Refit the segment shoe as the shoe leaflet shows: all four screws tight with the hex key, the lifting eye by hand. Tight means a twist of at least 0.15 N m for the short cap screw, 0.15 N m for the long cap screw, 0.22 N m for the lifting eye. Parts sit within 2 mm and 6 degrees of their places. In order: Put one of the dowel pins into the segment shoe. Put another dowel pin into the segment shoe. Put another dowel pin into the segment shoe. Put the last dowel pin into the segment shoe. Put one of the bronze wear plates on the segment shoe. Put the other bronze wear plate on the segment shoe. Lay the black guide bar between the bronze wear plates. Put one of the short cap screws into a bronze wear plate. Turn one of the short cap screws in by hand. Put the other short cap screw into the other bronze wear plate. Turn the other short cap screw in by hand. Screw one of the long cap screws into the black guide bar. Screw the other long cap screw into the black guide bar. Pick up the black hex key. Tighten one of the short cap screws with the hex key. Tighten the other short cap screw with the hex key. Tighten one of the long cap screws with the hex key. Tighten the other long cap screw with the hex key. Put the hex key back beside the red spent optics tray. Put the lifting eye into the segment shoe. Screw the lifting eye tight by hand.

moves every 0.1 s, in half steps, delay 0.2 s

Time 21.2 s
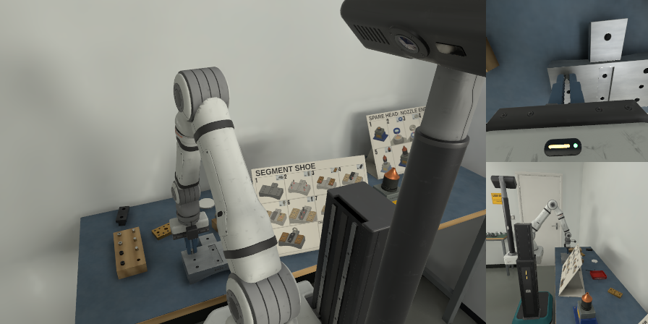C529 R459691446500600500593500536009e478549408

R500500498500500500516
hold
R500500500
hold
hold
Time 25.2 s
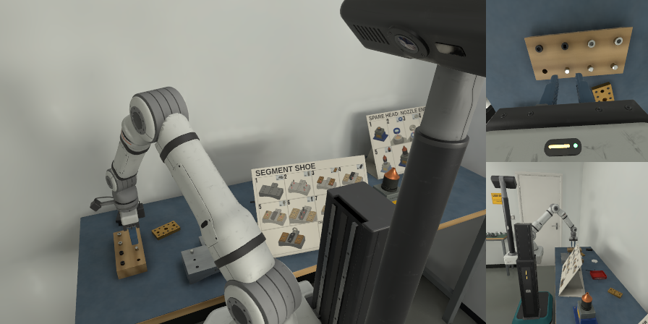C529 R412684453500600500463500593029e457559405

hold
R500502500
R502510500
R502522500500498500500
R502530500
R500532500
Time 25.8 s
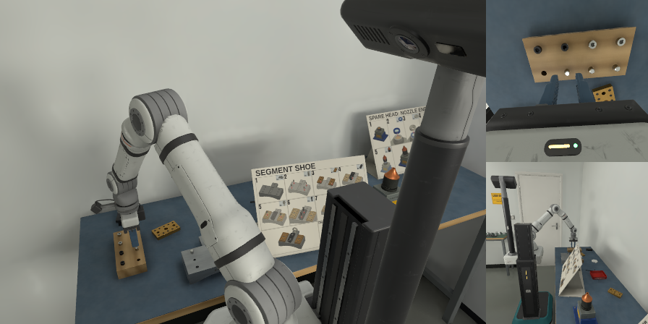C529 R412686453500600500463500593029e456560406

R500526500
R500520500
R500510500
hold
R500500500502500502472
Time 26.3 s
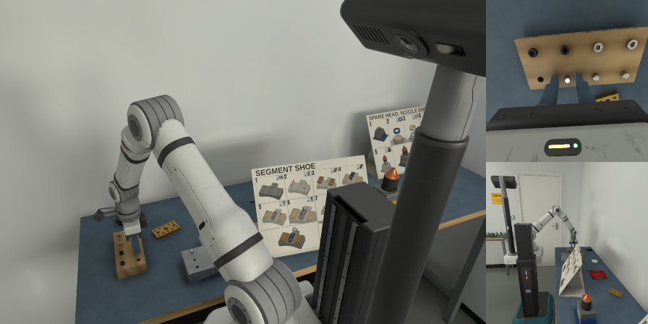C529 R412694453500600500463500593029e454564409

hold
R500500500500500500500
hold
hold
hold
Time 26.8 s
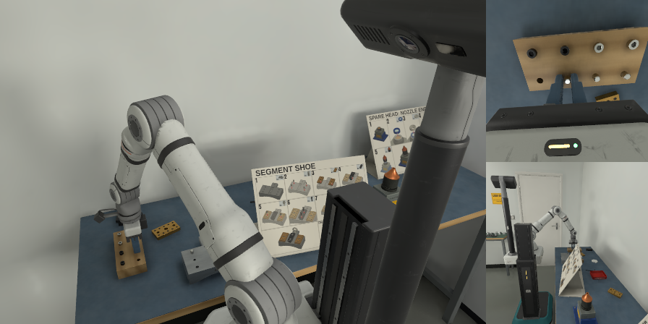C529 R412694453500600501463499593013e454564409

R500498500
R500488500
R502478500
R502470500
R500468500
R500472500
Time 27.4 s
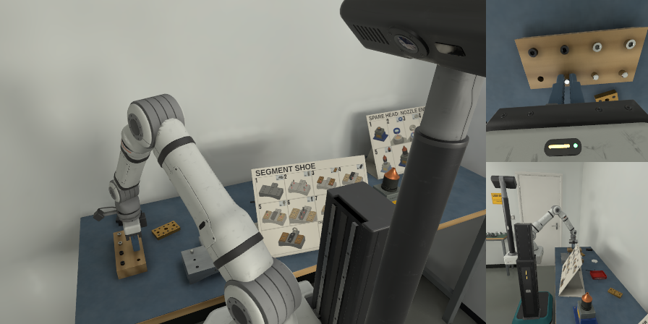C529 R412692453500600500463500593009e455563408

R500480500
hold
R500498500
hold
hold
